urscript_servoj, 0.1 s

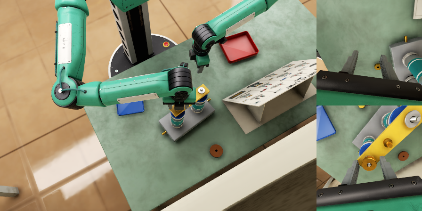R joints 73 32 -69 98 -103 103 94, 595 -137 248, -1 0 -100, 52 85 0, 47. L joints 78 30 -97 118 -106 84 -22, 444 67 142, 0 0 -100, 93 -36 0, 50. Torso joints 653. Base. Camera 875 -342 1155, -33 15 -93, 51 86 -5
servoj([1.2755, 0.5627, -1.2096, 1.7182, -1.7890, 1.7994, 1.6331]) # right
rq_move(145) # right
servoj([1.3602, 0.5271, -1.6866, 2.0642, -1.8416, 1.4644, -0.3778]) # left
rq_move(139) # left
set_torso([0.653])
set_base([0.000, 0.000, 0.0000])

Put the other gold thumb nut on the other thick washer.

servoj([1.2781, 0.5630, -1.2079, 1.7184, -1.7863, 1.8020, 1.6333]) # right
